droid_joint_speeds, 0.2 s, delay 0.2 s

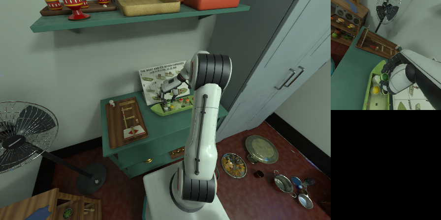R joints 26 32 92 18 80 -139, 610 -119 141, 0 1 -100, 33 94 1, 26, tips 22 42 176, 33 88 178, 9 90 178, -14 61 80, -31 60 72. Torso joints 505. Base. Camera 15 128 788, 61 -23 -76, -35 -94 0

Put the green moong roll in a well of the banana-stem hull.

[0.27, 0.30, -0.50, -0.29, 0.41, -0.26, 0.92, 0.000, 0.000, 0.000, 0.000, 0.000, 0.000, 0.000, 0.000, 0.000, 0.000, 0.000, 0.000, 0.000, 0.000, 0.000, 0.000, 0.000, 0.000, 0.00]
